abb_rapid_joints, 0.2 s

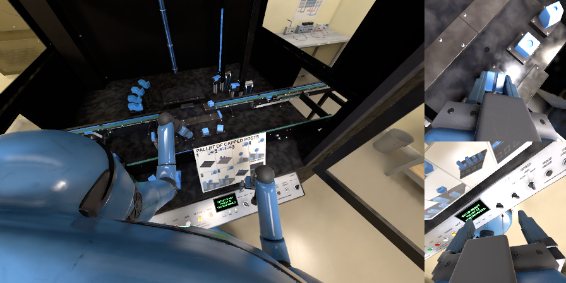R joints -25 0 115 -1 -110 10, 406 -67 135, 8 3 -100, 26 -97 0, 94. L joints 28 17 98 22 -94 -43, 580 384 197, 47 -17 -87, -35 -94 0, 37. Torso joints 709. Base. Head 22 53. Camera 99 28 876, 56 22 -80, 37 -93 0
T_ROB_R: MoveAbsJ [-24.9,-0.3,114.8,-0.7,-109.6,9.6], vmax, fine, tool0;
T_ROB_R: g_MoveTo 94.0;
T_ROB_L: MoveAbsJ [27.5,17.4,98.0,21.8,-93.9,-42.5], vmax, fine, tool0;
T_ROB_L: g_MoveTo 36.9;
Set_torso [708.6];
Set_base [0.0,0.0,0.0];
Set_head [21.9,52.9];

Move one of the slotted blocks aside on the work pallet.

T_ROB_L: MoveAbsJ [27.8,17.0,97.2,22.2,-93.3,-43.7], vmax, fine, tool0;
T_ROB_L: g_MoveTo 64.0;
Set_base [0.2,0.0,0.0];
